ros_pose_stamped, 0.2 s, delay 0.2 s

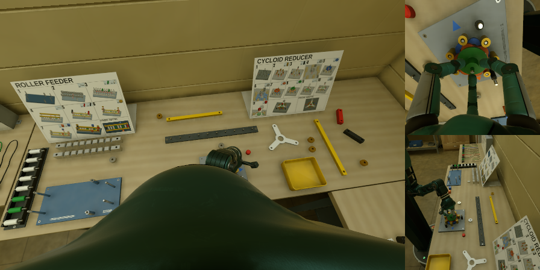R 312 -118 75, 0 0 -100, -67 74 0, 33, tips 0 -25 152, 21 12 153, -22 13 153. Base. Camera 95 -5 792, 48 -4 -88, -8 -100 0
pose: {position: {x: 0.3125, y: -0.1182, z: 0.0749}, orientation: {x: -0.360, y: 0.933, z: 0.000, w: 0.003}}
gripper: {position: 0.0334}
thumb: {thumb_x: 0.0000, thumb_y: -0.0250, thumb_z: 0.1525}
index: {index_x: 0.0215, index_y: 0.0124, index_z: 0.1527}
middle: {middle_x: -0.0219, middle_y: 0.0126, middle_z: 0.1529}
base: {forward: 0.0000, left: 0.0000, turn_left: 0.000}

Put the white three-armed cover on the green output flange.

pose: {position: {x: 0.3385, y: -0.1710, z: 0.1119}, orientation: {x: -0.348, y: 0.938, z: -0.001, w: 0.004}}
gripper: {position: 0.0336}
thumb: {thumb_x: 0.0000, thumb_y: -0.0253, thumb_z: 0.1524}
index: {index_x: 0.0214, index_y: 0.0126, index_z: 0.1526}
middle: {middle_x: -0.0218, middle_y: 0.0129, middle_z: 0.1529}
base: {forward: 0.0001, left: 0.0000, turn_left: 0.000}
